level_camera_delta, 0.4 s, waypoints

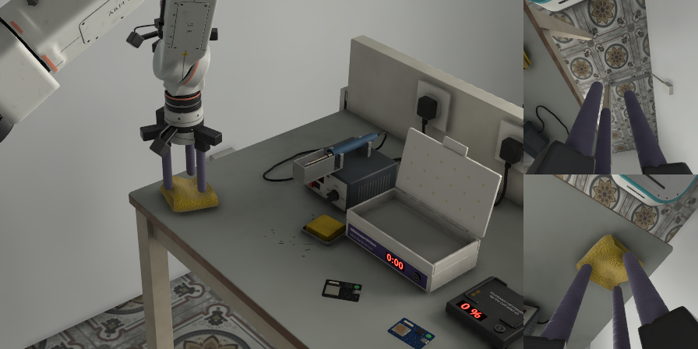R -132 874 1357, 0 100 0, -92 0 -39, 56. L -161 807 1605, 0 100 0, -56 0 83, 40. Camera 919, 0 54 84, 100 -1 0

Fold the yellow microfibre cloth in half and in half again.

R500517500 L500500500
